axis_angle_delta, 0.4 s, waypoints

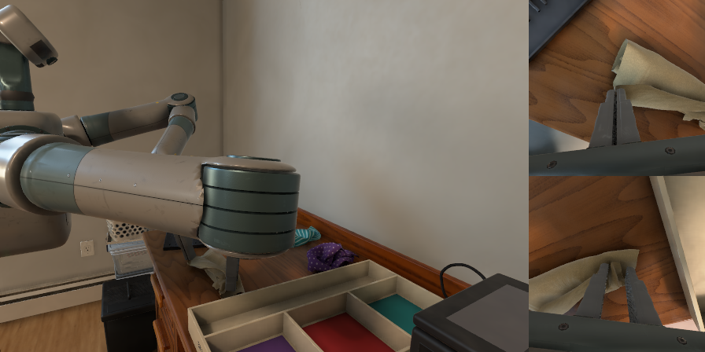R 455 -257 36, 1 14 -99, -57 -81 -12, 26. L 412 -67 37, 28 -11 -95, 53 -81 25, 2. Base. Camera 158 -876 423, 52 84 -18, 85 -52 2

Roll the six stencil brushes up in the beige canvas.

right position: -0.1 -0.1 0.7; rotation: -0.66 0.12 0.74 0.7
left position: 0.0 0.0 0.0; gripper: 0.1
